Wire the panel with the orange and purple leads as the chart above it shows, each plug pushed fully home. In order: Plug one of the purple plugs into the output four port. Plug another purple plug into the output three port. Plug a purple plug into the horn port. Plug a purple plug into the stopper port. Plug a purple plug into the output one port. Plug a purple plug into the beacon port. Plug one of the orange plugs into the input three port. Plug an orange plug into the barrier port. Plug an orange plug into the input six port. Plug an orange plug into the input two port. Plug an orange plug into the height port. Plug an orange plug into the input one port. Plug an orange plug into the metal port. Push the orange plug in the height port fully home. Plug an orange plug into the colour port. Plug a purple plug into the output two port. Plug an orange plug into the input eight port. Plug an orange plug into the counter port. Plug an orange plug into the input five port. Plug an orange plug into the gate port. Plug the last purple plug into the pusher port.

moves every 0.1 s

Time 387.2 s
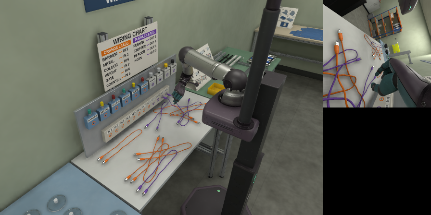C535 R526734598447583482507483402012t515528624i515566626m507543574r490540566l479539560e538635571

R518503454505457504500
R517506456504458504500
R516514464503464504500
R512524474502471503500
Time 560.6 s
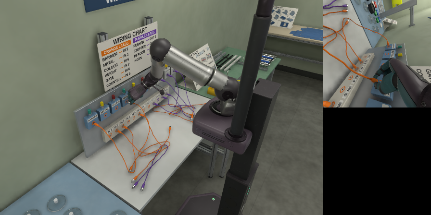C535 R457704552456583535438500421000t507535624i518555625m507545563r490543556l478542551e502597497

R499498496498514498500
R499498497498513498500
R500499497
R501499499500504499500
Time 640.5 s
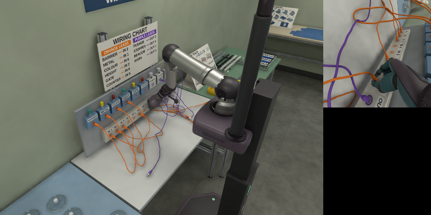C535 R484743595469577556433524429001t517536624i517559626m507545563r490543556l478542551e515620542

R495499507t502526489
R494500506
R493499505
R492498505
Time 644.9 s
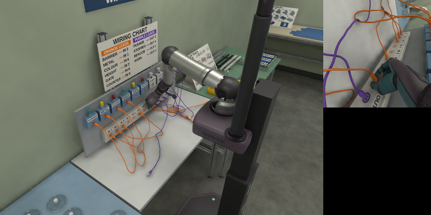C535 R482743598470582549441525423010t518530625i516566626m507543566r490540558l478541553e514623542

Ri499499500m500500506r500500509l501500503
Rm500499503r500500508l500500503
R500497498t499500500m500500502r500501507l500500502
R505492493r500502506
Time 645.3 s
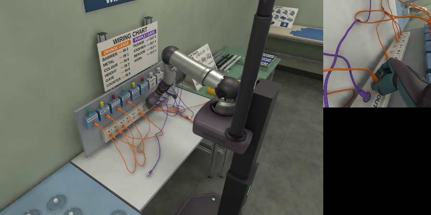C535 R483743598469582549441524423010t516529625i515565626m507542572r490539567l478540557e515623542

R514486487
R528482478m500501501r500501502l500500501
R541480471r500499497
R553482463
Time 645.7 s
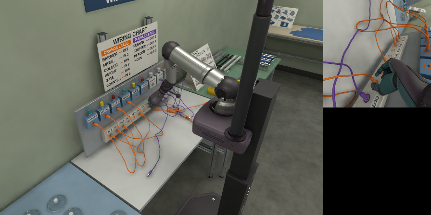C535 R490738592470581549441525423010t515529625i515565626m507543574r490541571l478540559e516614540

R562486458r500499496l501499501
R565491454500502500500
R564494453499506500500r500500498
R558497460498518501500e513487505
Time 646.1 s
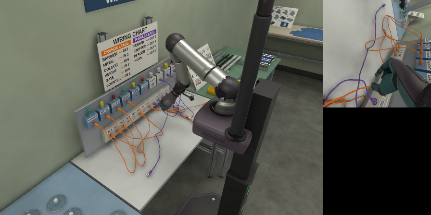C535 R511734578471581550439525425010t515529625i515565626m507544574r490540567l479539560e521605540

R551499470497530502500e512492507
R543500482497539503500
R536500490497542503500
R531499494497543504500
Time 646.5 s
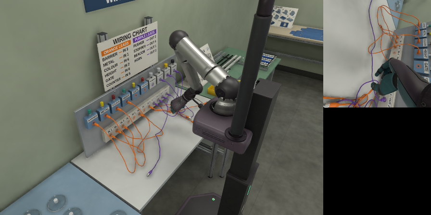C535 R527734570489583555414520453010t515529625i515565626m507544574r490540566l479539560e525603543

R528499496497544504500
R526498497498544504500
R525499499499543504500
R523499502500543505500
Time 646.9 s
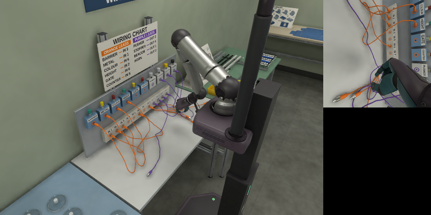C535 R537733569514584552401515502010t515529625i515565626m507544574r490540566l479539560e527602544

R522500505501543505500
R520500507501544505500
R517499508502543504500
R514498510502543504500
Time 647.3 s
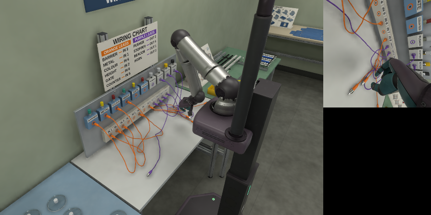C535 R545734571533586540414509551010t515529625i515565626m507544574r490540566l479539560e526602544

R512498512503543504500
R509498515504544504500
R506499517504543503500
R501499519504542502500
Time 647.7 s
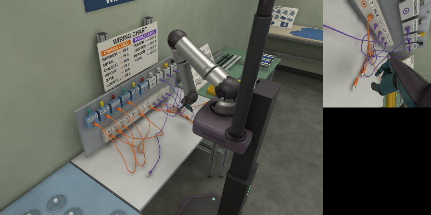C535 R549733575545586523450503587010t515529625i515565626m507544574r490540566l479539560e521601538

R499500520504541502500
R495501520505539502500e475510477
R494502521505537501500e491509496
R494504523505537501500e507509514
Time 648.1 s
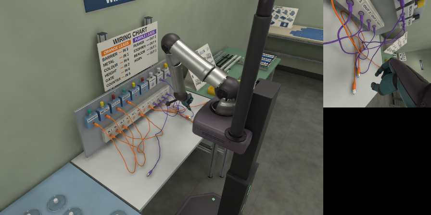C535 R549733581549587505495497600010t515529625i515565626m507544574r490540566l479539560e514603532

R496508524504539500500
R498515521503540500500
R499524516502537500500
R500531510501531500500
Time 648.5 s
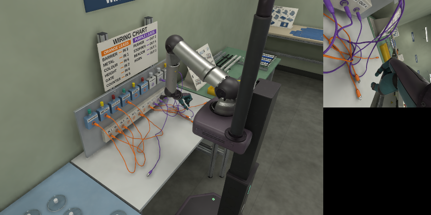C535 R547738588547587486540493592010t515529625i515565626m507544574r490540566l479539560e520609542

R500531505501521500500
R501525502501512500500
R501514500
hold
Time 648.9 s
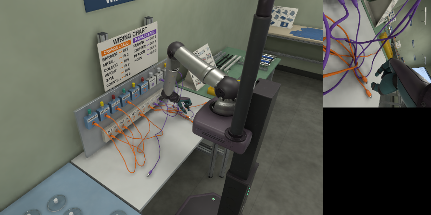C535 R547747590544587478557492582010t515529625i515565626m507544574r490540566l479539560e522620548

hold
R501499500500500500500
hold
hold
R502508500500501500500
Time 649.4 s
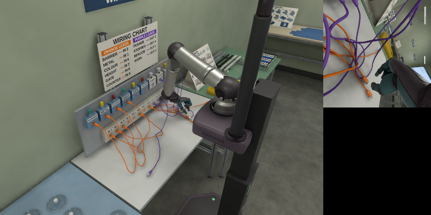C535 R547747590544587478557492582010t515529625i515565626m507544574r490540566l479539560e523620549

R503516500
R505524500501502501500
R505525501
R504523500e496522501
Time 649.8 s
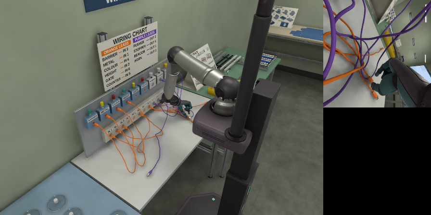C535 R548755590543587478558492581010t515529625i515565626m507544574r490540566l479539560e523626550

R503519499
R502512498
R501506499
hold
